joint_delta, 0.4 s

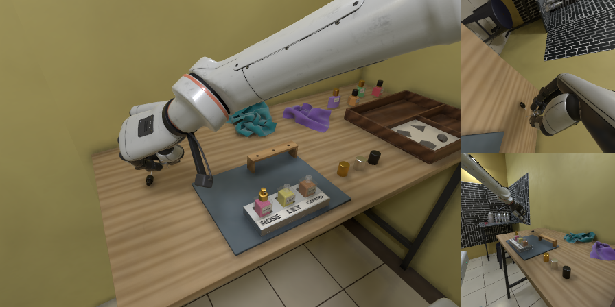R joints -30 6 114 -20 12 -37, 636 289 142, 56 -26 -78, 41 91 -2, 10, tips 21 48 177, 34 79 178, 9 80 178, -15 61 79, -31 60 72. Torso joints 417. Camera 112 348 513, 75 -33 -58, -42 -91 -3

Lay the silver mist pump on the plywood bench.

R489508508295480713490t500515496i498494498m499491496r500500500l501500500
